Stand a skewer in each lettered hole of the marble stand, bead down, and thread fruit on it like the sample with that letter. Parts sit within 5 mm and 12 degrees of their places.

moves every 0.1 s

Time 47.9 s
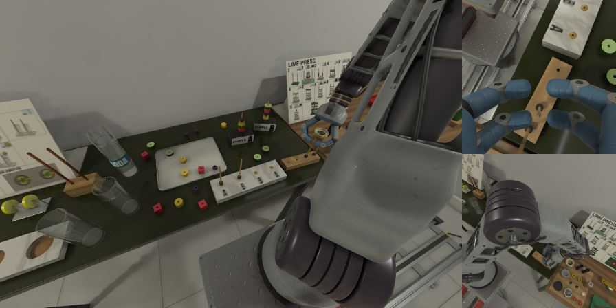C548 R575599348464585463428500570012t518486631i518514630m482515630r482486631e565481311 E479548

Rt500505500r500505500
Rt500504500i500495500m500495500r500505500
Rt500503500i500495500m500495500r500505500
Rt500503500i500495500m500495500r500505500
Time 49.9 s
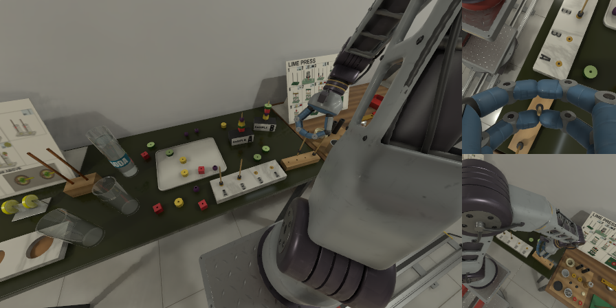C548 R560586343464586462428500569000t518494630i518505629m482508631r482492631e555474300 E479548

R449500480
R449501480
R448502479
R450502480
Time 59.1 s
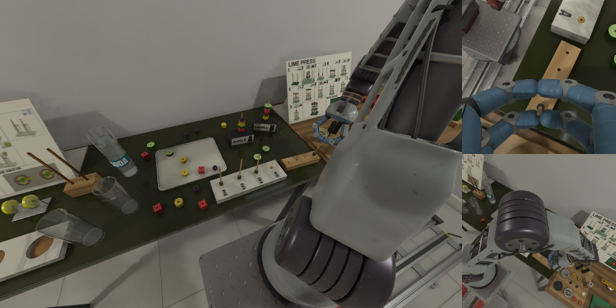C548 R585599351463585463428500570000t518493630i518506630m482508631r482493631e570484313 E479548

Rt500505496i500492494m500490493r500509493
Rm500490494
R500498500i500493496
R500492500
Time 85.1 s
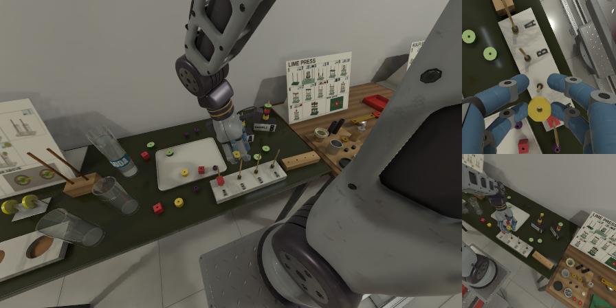C548 R508586326534594499497500400019t518482647i518517647m482519647r482481647e530465270 E479548

Rm500491497r500509497
hold
hold
R506501502498500501500m500490497
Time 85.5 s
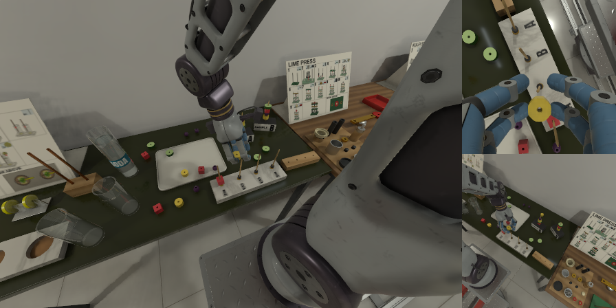C548 R508586326534594499497500400019t518482647i518517647m482519647r482481647e530465270 E479548

R512503503497500502500
R512504503497500502500
R508504502497500502500r500510498
R504506501498500502500m500489497r500510497
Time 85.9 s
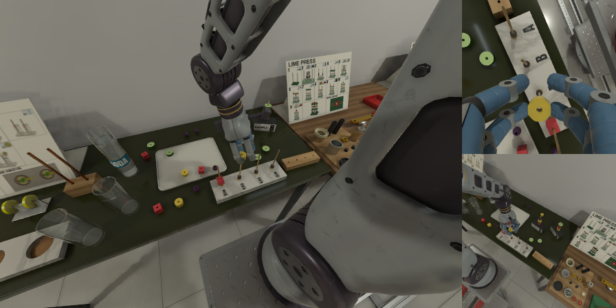C548 R512588327531595494497495400019t518482647i518517647m482519647r482481647e531465271 E479548

R501508500
R499514500500500498500
R498521500500500496500r500511497
R497530499500500495500
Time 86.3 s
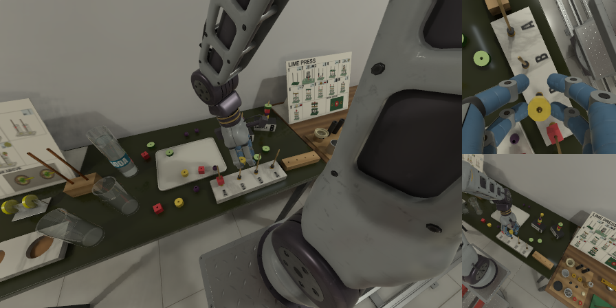C548 R512595327534594494497495400019t518482647i518517647m482519647r482481647e527466276 E479548

R496536498500500495500m500488496
R495536499500500495500r500511496
R496531499500499496500
R497523499r500512496
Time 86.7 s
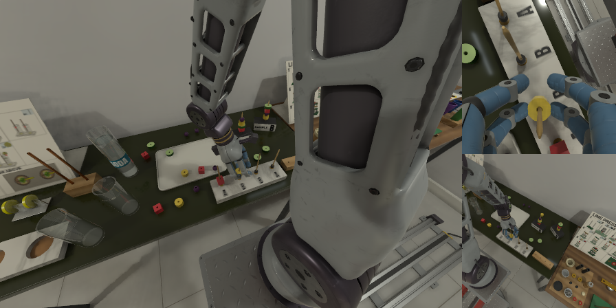C548 R511609326540591494498494400019t518482647i518517647m482519647r482481647e516471290 E479548

R498514499500500499500
Rr500512496
Rm500487496
R500500500r500512495
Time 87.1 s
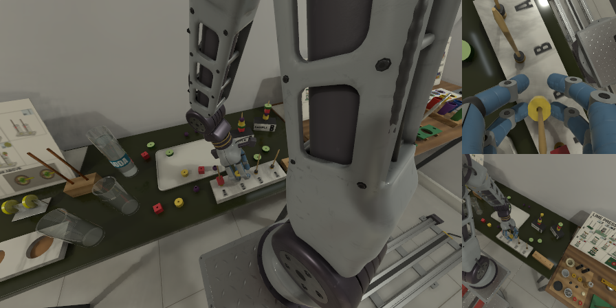C548 R510612326541591494497494400019t518482647i518517647m482519647r482481647e513472293 E479548

Rm500487495
hold
Rt500497500i500504500m500491496r500509496
Rt500493500i500507500m500495496r500505496
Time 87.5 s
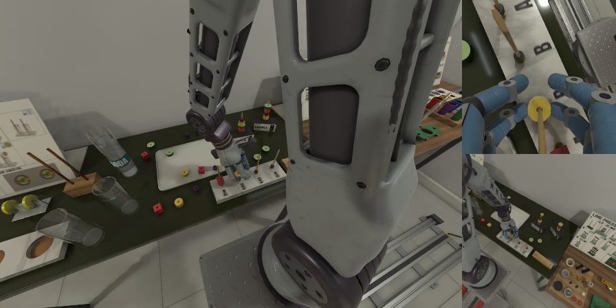C548 R510612326541591494497494400023t518480647i518519647m482519646r482481646e513472293 E479548

Rt500492500i500509500m500498497r500501497
Rm500499497r500500498
Rm500500498r500499499
Ri500501500m500501499r500498500
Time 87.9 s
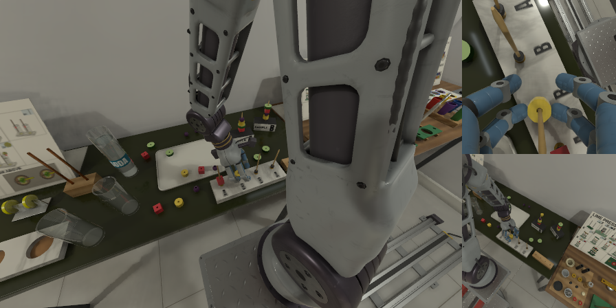C548 R510612326541591494497494400037t518474647i518526647m482520644r482480644e513472293 E479548

Rm500502501r500497501
Rm500503501r500496501
Rm500505502r500495502
hold
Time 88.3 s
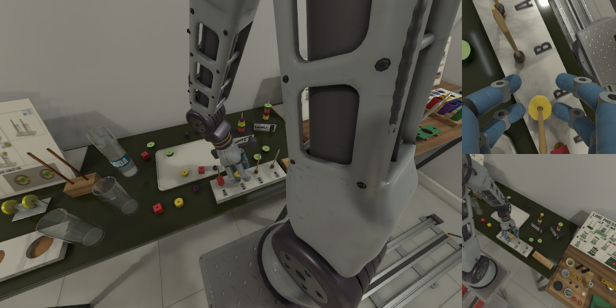C548 R510612326541591494497494400037t518474647i518526647m482524645r482475646e513472293 E479548

hold
R501496500502500503500m500502501
R502490500505500506500
R502478499505500506500
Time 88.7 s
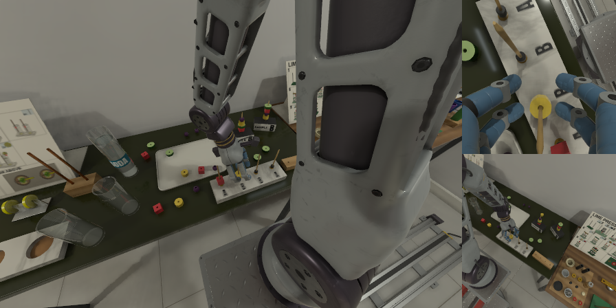C548 R510609326536593498497499400037t518474647i518526647m482526647r482474646e516470289 E479548

R502465499
R499456499
R495455499
R489462496500501500500
